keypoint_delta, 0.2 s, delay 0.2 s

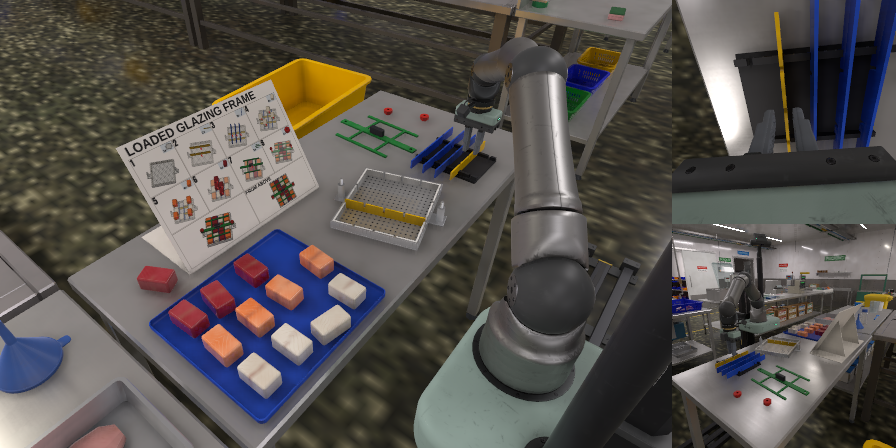R 368 690 1123, 0 100 -1, -78 0 62, 20. Base. Camera 749, -1 65 76, 100 1 0

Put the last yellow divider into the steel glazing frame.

R499527501500499500500499500
